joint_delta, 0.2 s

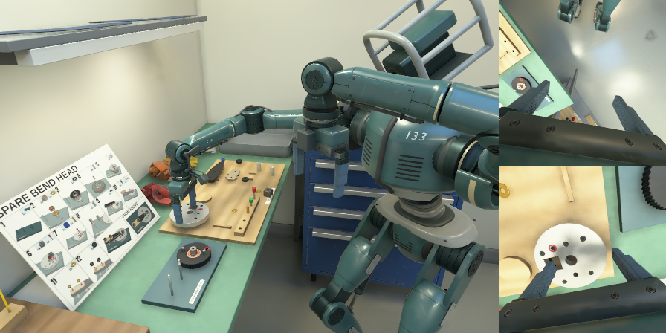R joints 84 53 -90 66 -91 85 -120, 548 -415 58, 1 0 -100, 72 69 1, 98. L joints 127 20 -98 89 -55 96 -112, 414 47 328, 0 0 -100, 0 100 0, 110. Torso joints 337. Base. Camera 853 519 662, -46 -78 -43, -85 52 -4

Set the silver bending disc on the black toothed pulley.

R482493497489497484497500 L500500500501500500500500
